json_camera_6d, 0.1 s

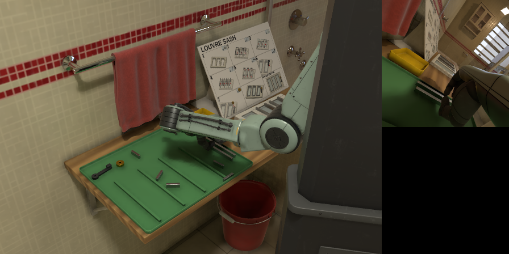R 86 60 1363, 24 70 67, 77 -56 31, 0, tips 22 44 128, 24 69 131, 8 52 90, -13 49 80. Base. Camera 832, 0 -84 -55
{"arm": {"position": [0.086, 0.060, 1.363], "rotation": [-0.597, -0.440, 0.672, 0.765, -0.564, 0.311], "gripper": 0.000, "thumb": [0.022, 0.044, 0.128], "index": [0.024, 0.069, 0.131], "middle": [0.008, 0.052, 0.090], "ring": [-0.013, 0.049, 0.080]}, "base": [0.000, 0.000, 0.000]}

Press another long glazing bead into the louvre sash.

{"arm": {"position": [0.086, 0.072, 1.370], "rotation": [-0.597, -0.438, 0.673, 0.768, -0.555, 0.319], "gripper": 0.000, "thumb": [0.022, 0.044, 0.128], "index": [0.024, 0.069, 0.130], "middle": [0.007, 0.052, 0.089], "ring": [-0.013, 0.049, 0.080]}, "base": [0.000, 0.000, 0.000]}
